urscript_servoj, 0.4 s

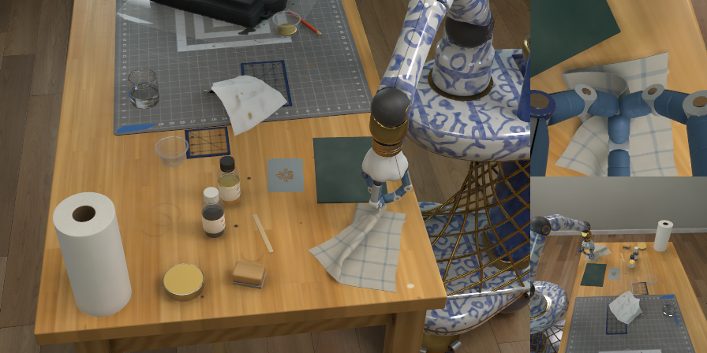R joints -53 33 4 91 -2 55 -61, 347 415 46, 0 1 -100, -47 88 1, 2, tips 0 -9 134, 8 5 133, -8 5 133. Torso joints 526. Camera 700 1675 1353, -6 -72 -69, -99 11 -3
servoj([-0.9170, 0.5754, 0.0655, 1.5916, -0.0408, 0.9667, -1.0609])
rq_move(251)
set_thumb([0.000, -0.009, 0.134])
set_index([0.008, 0.005, 0.133])
set_middle([-0.008, 0.005, 0.133])
set_torso([0.526])

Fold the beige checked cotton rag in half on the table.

servoj([-0.9382, 0.5770, 0.0749, 1.6680, -0.0410, 0.8939, -1.0297])
rq_move(255)
set_thumb([0.000, -0.003, 0.130])
set_index([0.002, 0.001, 0.129])
set_middle([-0.002, 0.001, 0.129])
